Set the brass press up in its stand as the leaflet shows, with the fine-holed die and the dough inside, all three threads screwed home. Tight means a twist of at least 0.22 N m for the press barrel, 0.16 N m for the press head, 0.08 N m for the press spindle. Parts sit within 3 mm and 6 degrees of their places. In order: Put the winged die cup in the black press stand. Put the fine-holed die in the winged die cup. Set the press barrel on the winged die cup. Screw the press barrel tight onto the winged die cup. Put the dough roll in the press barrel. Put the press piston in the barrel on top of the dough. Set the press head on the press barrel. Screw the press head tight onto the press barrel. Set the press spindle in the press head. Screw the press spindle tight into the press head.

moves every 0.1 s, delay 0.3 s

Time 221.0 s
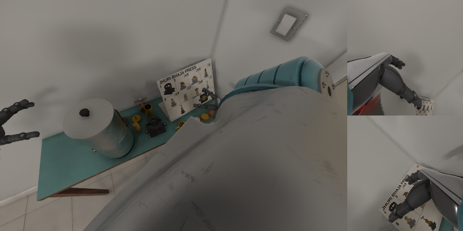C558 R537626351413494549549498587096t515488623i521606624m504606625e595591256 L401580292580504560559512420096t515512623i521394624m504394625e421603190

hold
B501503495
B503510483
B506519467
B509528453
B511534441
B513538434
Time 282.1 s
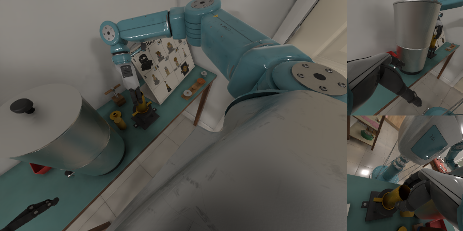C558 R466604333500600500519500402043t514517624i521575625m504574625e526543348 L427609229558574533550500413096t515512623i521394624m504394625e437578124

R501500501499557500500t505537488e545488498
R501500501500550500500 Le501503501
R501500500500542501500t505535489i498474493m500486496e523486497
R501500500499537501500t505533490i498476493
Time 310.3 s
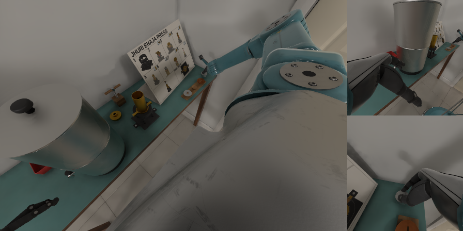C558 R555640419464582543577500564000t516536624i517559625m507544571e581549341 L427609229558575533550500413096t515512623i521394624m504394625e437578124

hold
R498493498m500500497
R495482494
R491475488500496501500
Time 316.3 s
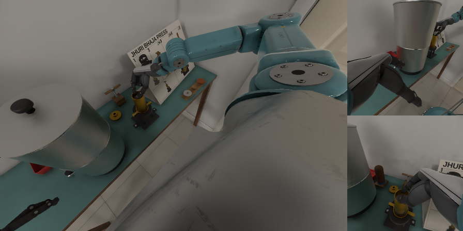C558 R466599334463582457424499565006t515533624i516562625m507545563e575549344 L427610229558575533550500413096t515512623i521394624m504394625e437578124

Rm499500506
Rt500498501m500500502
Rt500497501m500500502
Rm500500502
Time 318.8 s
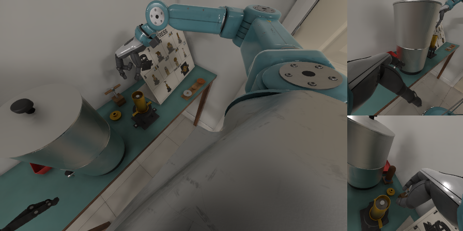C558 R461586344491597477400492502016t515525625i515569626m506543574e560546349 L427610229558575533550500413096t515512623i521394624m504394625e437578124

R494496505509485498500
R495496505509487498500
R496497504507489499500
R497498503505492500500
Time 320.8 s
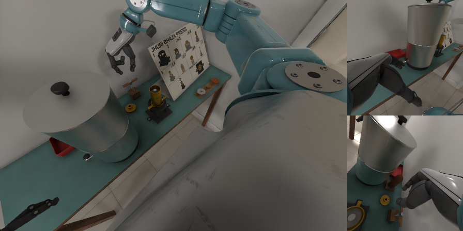C558 R457582348500600499408500462016t515525625i515569626m506543574e548544350 L427610229558574533550500413096t515512623i521394624m504394625e437578124

Ri500500499
Rt500497500i500504500m500500503
Rt500486502i500516502m499504520
Rt500473501i503526501m497525542
Rt500469499i503529498m497549545
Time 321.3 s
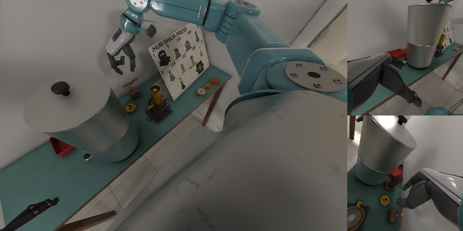C558 R457582348500600499408500462016t515525625i515569625m506543574e548544350 L427610229558575533550500413096t515512623i521394624m504394625e437578124

Rt500477497i505521497m499557527
Rt500487497m501534507
Rm501518500
Ri501501500
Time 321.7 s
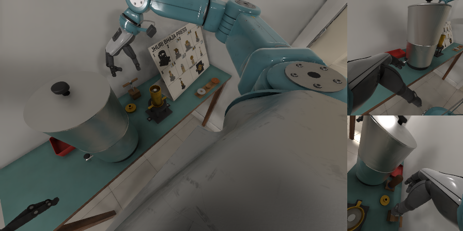C558 R457582348500600499408500462078t515496625i518600626m503578623e548544350 L427610229558575533550500413096t515512623i521394624m504394625e437578124

Rm500504500
hold
hold
R496514500500495500500t500510501i500495501m500495499
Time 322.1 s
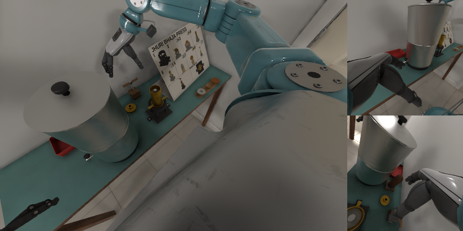C558 R457582348500600499408500462096t515488623i521606624m504606626e548544350 L427610229558575533550500413096t515512623i521394624m504394625e437578124

R491529500500490500500i500489501m500489499
R487542499500485500500t500508501i500493501m500495500
R485547499500483500500i500496500m500494500
R485551499500482500500t500506501m500498501
R485551500501482500500t500501500m500498500
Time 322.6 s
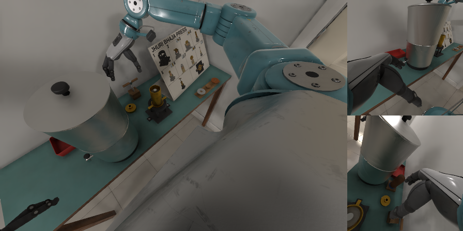C558 R456588348500600499411500455089t515496624i521599625m504600625e545547350 L427610229558575533550500413096t515512623i521394624m504394625e436578124

R485549499501482501500t500504500i500498500m500499500e465519491
R485546499501483501500t500498500i500499500
R488539500501486500500
R491530500501489500500i500501500
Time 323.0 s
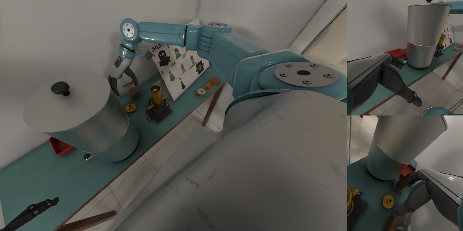C558 R449609348501600499425500434080t515501625i521595626m504596625e533557348 L427610229558575533550500413096t515512623i521394624m504394625e437578124

R495516500
hold
R500500500500500500500
hold
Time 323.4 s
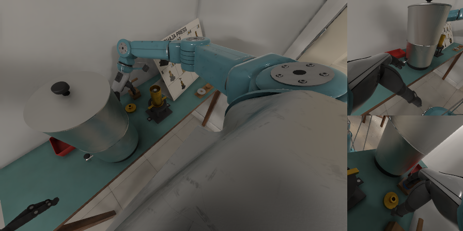C558 R444625348500600500440500420081t515499625i521594626m504595625e519564343 L427610229558575533550500413096t515512623i521394624m504394625e437578124

hold
hold
R500512500
R500524500
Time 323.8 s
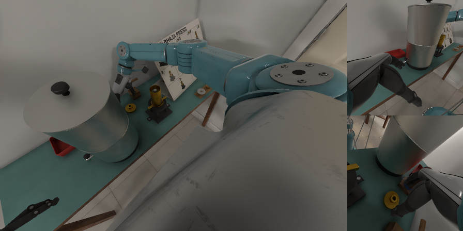C558 R444626348500600500442500419082t515499625i521595626m504595625e518564342 L427610229558575533550500413096t515512623i521394624m504394625e437578124

R500532500501499500500
R500532500
R500528500
R500521500
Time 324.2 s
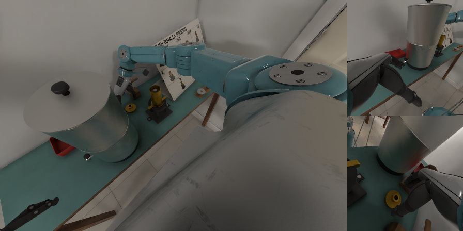C558 R444631348500600500442500419082t515499625i521595626m504595625e517567341 L427610229558575533550500413096t515512623i521394624m504394625e437578124

R500511500
R500504500
hold
Rt500501500i500498500m500497500
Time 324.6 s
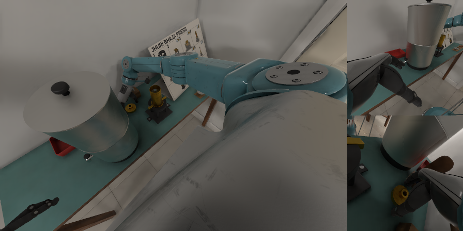C558 R444643348500600500442500418082t515499625i521595626m504595625e512572336 L427610229558575533550500413096t515512623i521394624m504394625e437578124

Rt500507500i500492500m500491500
Rt500510500i500489500m500488500
Rt500510500i500489500m500488500
Rt500509500i500489500m500488500
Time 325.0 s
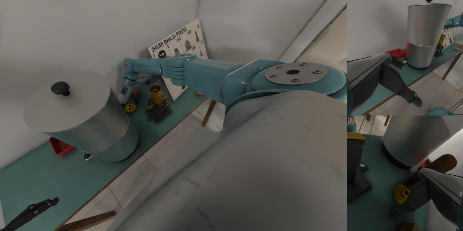C558 R444644348500600501442501418079t515499625i521594626m504593625e512572336 L427610229558575533550500413096t515512623i521394624m504394625e437578124

Rt500509500i500490500m500495500
Rt500498500i500499500m500502500
Rt500512499i500493499m500496499
Rt502528495i500483497m500490498
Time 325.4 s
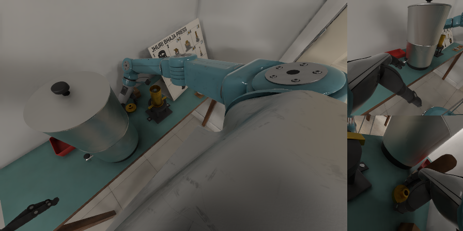C558 R444644348500600501442501418054t515510625i521580626m504579625e512572336 L427610229558575533550500413096t515512623i521394624m504394625e437578124

Rt503539490i499476494m500486496
Ri499476494
Rt503539489i499472493m500483496
hold
R500500500
Rt502537490i499475494m501485496
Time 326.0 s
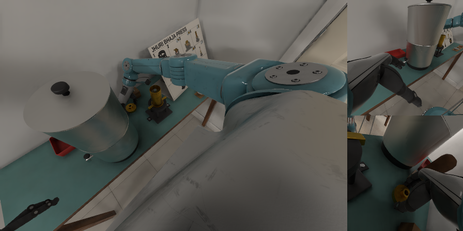C558 R444644348500600501442501418051t516513625i521578625m504579625e512572336 L427610229558575533550500413096t515512623i521394624m504394625e437578124

Rt502534492i499477495m501487497
R500493500t501530494i500480496m501488498
R500479500t501529494i500481496
R500464499500497500500t501527494m501489497e512482514
R502454496499491500500t501526495i499482497e508477513
R508451494499487500500e510477512
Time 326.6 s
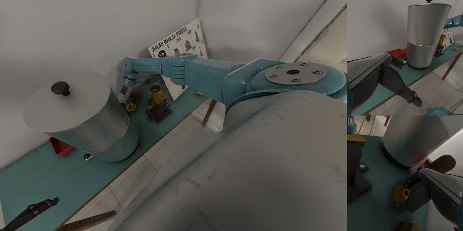C558 R444642348500600501442501418051t516512625i521578625m504578626e512572336 L427610229558574533550500413096t515512623i521394624m504394625e437578124

R517452494499486500500t501531494i499481496m500489497e517479513
R526456495500487500500t501532493i499480495m500488497e524481514
R532460496500489500500e529483514
R535462496499489500500t502531494i499480496m501488497e531484512
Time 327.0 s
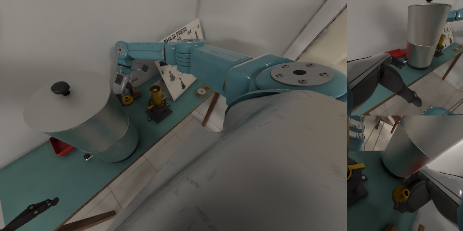C558 R446623346500600500454500411051t515511624i521577626m504577625e517564342 L427610229558574533550500413096t515512623i521394624m504394625e437578124

R538464496499489499500
R540466497499490499500
R541468497499492500500
R542474497499492500500
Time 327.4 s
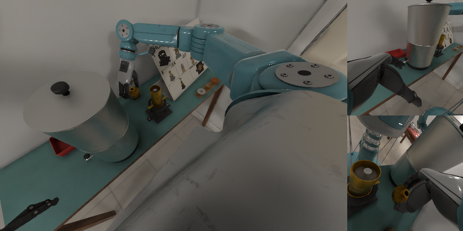C558 R459606344499600501469500405051t515511624i521577625m504577625e529556347 L427609229558574533550500413096t515512623i521394624m504394625e437578124

R541480497499491499500
R532492497499492499500
R518506498499493499500
R507513500
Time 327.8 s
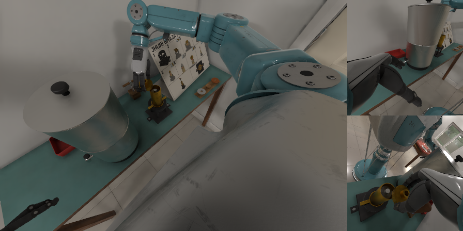C558 R477594343499600500481500402051t515511624i521577625m504577625e544551350 L427609229558574533550500413096t515512623i521394624m504394625e437578124

R502508500500498500500
hold
hold
hold
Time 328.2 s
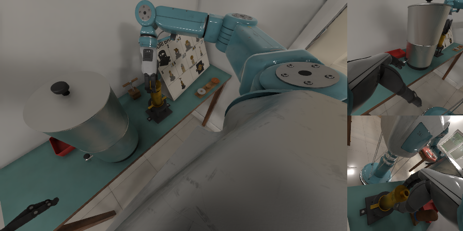C558 R484596342500600500489500401051t515511624i521577625m504577625e550551350 L427609229558574533550500413096t515512623i521394624m504394625e437578124

R500500501
R500501501
R500502500
R500504500
